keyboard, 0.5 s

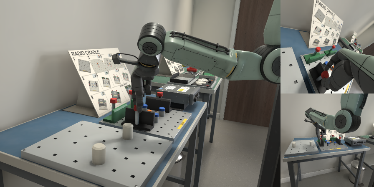R 2 233 764, 1 100 3, -11 -3 99, 16, tips 17 32 149, 24 79 150, 8 54 84, -13 50 75. Base. Camera 1157, 1 24 97, 100 -5 0

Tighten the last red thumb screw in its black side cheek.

> f1 x16 thumb -1 19 -1 index 3 -19 -3
